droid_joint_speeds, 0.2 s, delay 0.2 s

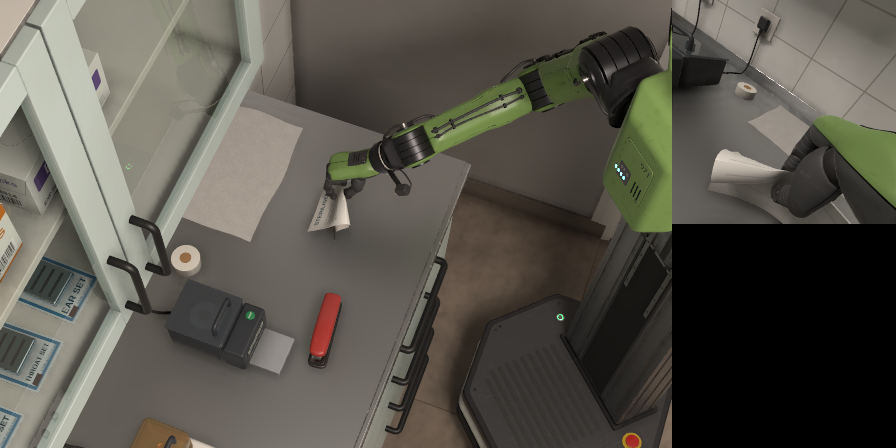R joints -9 31 97 -47 50, 474 -385 69, 22 -2 -98, 83 -52 20, 0, tips 17 40 123, 17 54 124, 6 45 63, -10 43 56. Torso joints 926. Camera 927 642 2065, -19 -43 -88, -92 40 0

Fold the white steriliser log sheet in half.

[-0.10, 0.12, -0.08, 0.68, -0.02, 1.00, -0.003, 0.008, -0.002, -0.002, -0.007, -0.002, 0.000, 0.000, 0.000, 0.000, 0.000, 0.000, 0.000]
